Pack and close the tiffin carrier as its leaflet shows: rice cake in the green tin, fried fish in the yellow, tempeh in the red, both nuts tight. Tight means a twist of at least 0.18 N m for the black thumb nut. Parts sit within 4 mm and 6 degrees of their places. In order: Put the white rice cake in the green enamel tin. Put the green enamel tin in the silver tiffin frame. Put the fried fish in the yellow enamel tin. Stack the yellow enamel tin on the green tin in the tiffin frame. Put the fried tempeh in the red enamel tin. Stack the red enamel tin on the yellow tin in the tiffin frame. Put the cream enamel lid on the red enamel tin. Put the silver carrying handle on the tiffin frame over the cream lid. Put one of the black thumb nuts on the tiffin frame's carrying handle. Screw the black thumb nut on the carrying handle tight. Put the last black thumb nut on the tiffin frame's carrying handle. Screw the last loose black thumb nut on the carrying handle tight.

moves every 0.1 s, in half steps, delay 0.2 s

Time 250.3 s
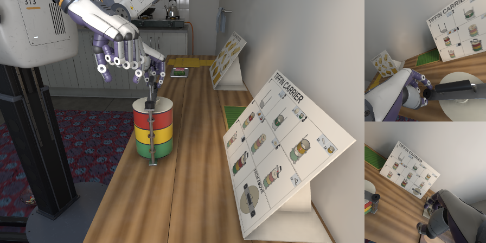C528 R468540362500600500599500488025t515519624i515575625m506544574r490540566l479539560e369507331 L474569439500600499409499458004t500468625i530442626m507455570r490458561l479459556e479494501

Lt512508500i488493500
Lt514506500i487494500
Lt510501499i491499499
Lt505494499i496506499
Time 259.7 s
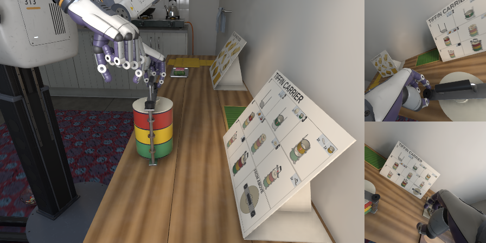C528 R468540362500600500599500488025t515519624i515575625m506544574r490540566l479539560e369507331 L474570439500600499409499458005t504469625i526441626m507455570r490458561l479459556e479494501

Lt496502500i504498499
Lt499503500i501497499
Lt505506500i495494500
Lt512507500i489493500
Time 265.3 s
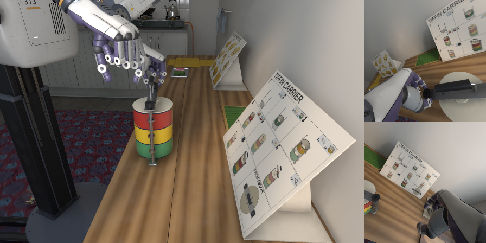C528 R468540362500600500599500488025t515519624i515575625m506544574r490540566l479539560e369507331 L474570439500600499409499458011t514472625i515436625m506456573r490460565l479461559e479494501

Lt504478493i503518494m500500497r500500497l501500498
Lt503480494i502516495m500500497r500500497l500500498
Lt504478493i503518494m500500497r500500497l500500498
Lt504476492i503520493m500500497l500500498
Lt505474491i504522492m500500497r500499497l500499498
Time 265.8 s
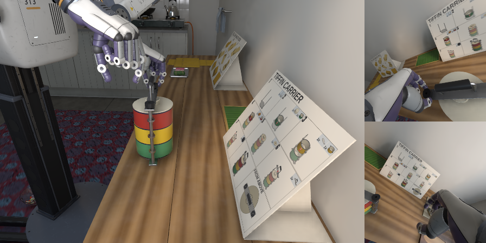C528 R468540362500600500599500488025t515519624i515575625m506544574r490540566l479539560e369507331 L474570439500600499409499458010t513471625i515436625m506456568r490460561l479460555e479494501

Lm500500497l500499498
L501500501500502500500m500499498l500499498
L503500500500508500500m500499498r500499499
L501500499500514500500
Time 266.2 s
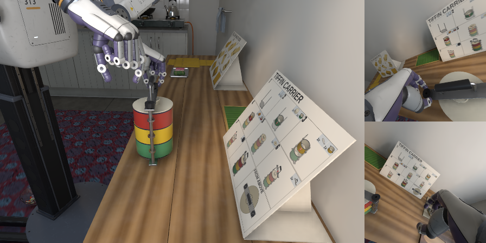C528 R468540362500600500599500488025t515519624i515575625m506544574r490540566l479539560e369507331 L474570439500600499409499458010t514471625i516436625m506456565r490459558l478459553e479494501

L501500499500518500500
L501500499500520500500t503477493i502520493r499499499l500499499
L501500499500520500500t502484496i501514496
L500500497500518500500t502481494i503516495r500499499
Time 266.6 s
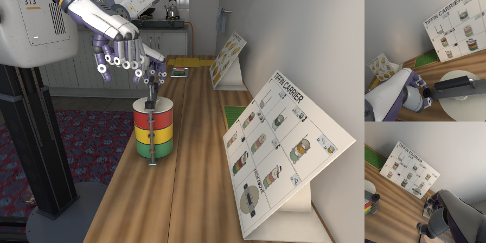C528 R468540362500600500599500488025t515519624i515575625m506544574r490540566l479539560e369507331 L474570439500600500406500465010t515471625i516436625m506455563r490458557l478459552e480494502

L500500497500518500500t501479493i503518494
L501500499500518500500t501477492i504521492r500499500
L501500499500518500500t501475491i504523491
L501500499500518500500
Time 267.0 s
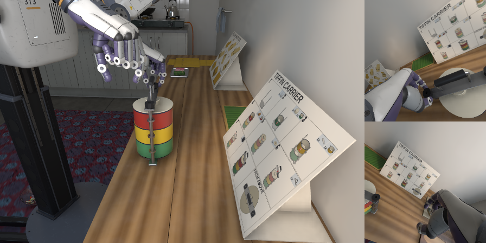C528 R468540362500600500599500488025t515519624i515575625m506544574r490540566l479539560e369507331 L474570439500600500403500476010t516470625i515436626m506455563r490457556l478458551e480494505

L500500497500520500500t500476491
L500500497500520500500t499476491
L500500497500518500500
L500500497499518501500e498492516
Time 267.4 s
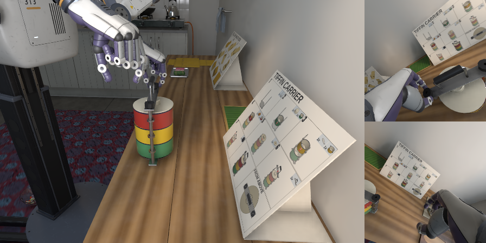C528 R468540362500600500599500488025t515519624i515575625m506544574r490540566l479539560e369507331 L475570439500600500401500486009t517470625i515436625m506455563r490457556l478458551e480493508

L500500497499520501500t496477492
L500498497500518500500
L499500496500514500500
hold
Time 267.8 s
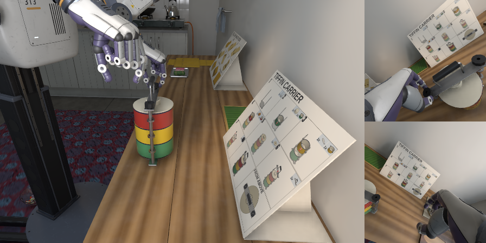C528 R468540362500600500599500488025t515519624i515575625m506544574r490540566l479539560e369507331 L475570439500600500400500498009t518469624i515436625m506455563r490457556l478458551e480492511

L499500496499508501500
L499500499500508500500
L499500499500508500500t494478492i504524491
L500500497500506500500
